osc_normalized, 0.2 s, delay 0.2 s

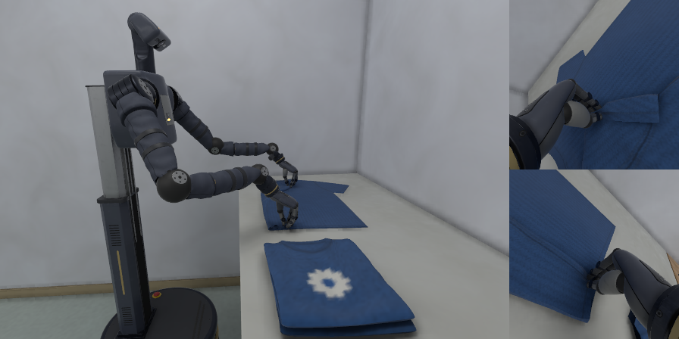R 570 -180 21, 0 0 -100, 100 1 0, 0, tips 15 39 126, 22 52 126, 4 50 127, -12 47 122, -28 49 109. L 671 305 21, 1 0 -100, -94 34 0, 2, tips 15 -35 126, 21 -53 126, 4 -51 126, -13 -47 122, -28 -49 109. Base. Camera 408 -1102 447, 5 97 -23, 100 -5 -2

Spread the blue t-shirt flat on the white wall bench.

[0.000, -0.001, 0.008, 0.000, 0.000, 0.000, 1.00, 0.005, 0.020, -0.022, 0.003, -0.015, -0.014, 0.007, -0.007, -0.007, 0.000, 0.000, 0.000, 0.000, 0.000, 0.000, -0.012, 0.004, 0.020, 0.000, 0.000, 0.000, 1.00, 0.007, -0.056, -0.042, 0.000, 0.031, -0.019, 0.004, 0.019, -0.010, 0.000, 0.000, 0.000, 0.000, 0.000, 0.000, 0.000, 0.000, 0.000]
